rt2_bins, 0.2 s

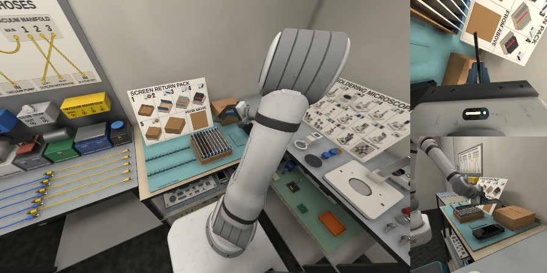R 508 -237 157, 82 28 -50, 36 44 82, 6. Base. Head -23 46. Camera -3 119 612, 64 -27 -72, -39 -92 0

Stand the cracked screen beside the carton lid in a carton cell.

0 122 141 130 113 144 144 244 128 128 128 128 128
